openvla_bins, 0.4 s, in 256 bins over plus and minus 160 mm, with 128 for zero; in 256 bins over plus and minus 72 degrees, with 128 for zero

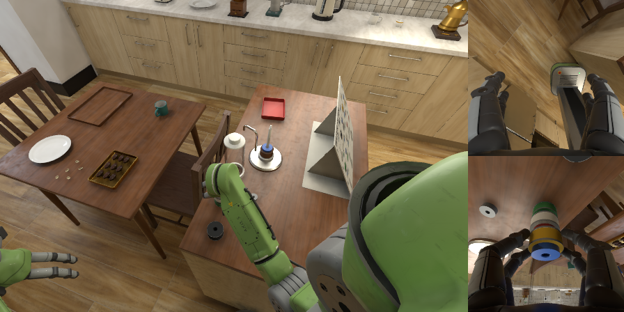R -49 116 823, -9 23 97, -98 15 -12, 48, tips 19 -32 146, 18 32 146, -18 33 146, -18 -33 146. L -452 292 530, 0 64 77, 88 -36 30, 126, tips 18 74 147, 18 -74 147, -18 -74 147, -18 74 147. Base. Head -28 50. Camera 796, 0 -64 -77

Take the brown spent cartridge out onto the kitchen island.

128 128 129 128 128 128 117 128 128 128 128 129 128 128 128 128 128 128 128 128 128 128 128 128 128 255 128 128 128 128 128 128 128 128 128 128 128 128 128 128 128 128 128
